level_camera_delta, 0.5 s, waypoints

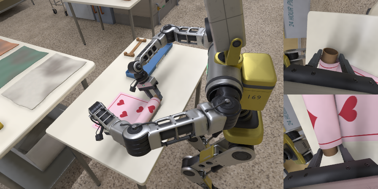R -25 814 766, 43 87 -25, -75 50 44, 53. L -181 816 500, 43 87 -25, -75 50 44, 55. Base. Camera 1668, -9 71 70, 99 13 0

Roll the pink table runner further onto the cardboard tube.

R502480500511500519509 L501480500511500519505 B500500500
